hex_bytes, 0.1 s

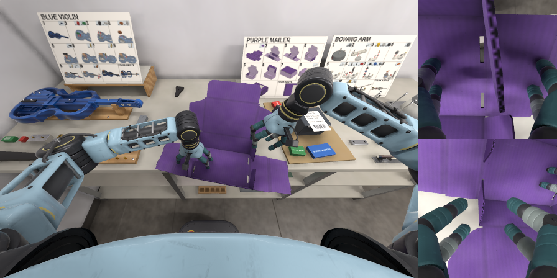R 184 401 269, -21 98 -1, -98 -21 -1, 44, tips 19 -30 131, 19 30 131, -19 30 131, -19 -30 131. L -62 526 261, 0 100 1, -98 0 18, 110, tips 19 64 131, 19 -62 132, -19 -68 130, -19 61 132. Base. Head 0 55. Camera 542, 0 82 57, 100 0 0

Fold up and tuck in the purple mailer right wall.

8007FC8008008008009A68008008008008008008008008008008008008078247FF7FF8037AA015800800800800800800800800800800810802800800800800800
